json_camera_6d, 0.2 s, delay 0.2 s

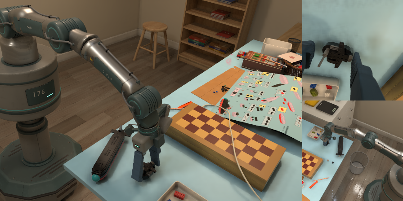R 11 209 897, 12 82 55, 62 -50 60, 78. Camera 697, 9 -83 -56
{"arm": {"position": [0.011, 0.209, 0.897], "rotation": [-0.773, -0.273, 0.573, 0.623, -0.496, 0.604], "gripper": 0.078}}

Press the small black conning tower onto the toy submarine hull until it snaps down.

{"arm": {"position": [0.013, 0.216, 0.902], "rotation": [-0.772, -0.271, 0.575, 0.624, -0.495, 0.605], "gripper": 0.078}}
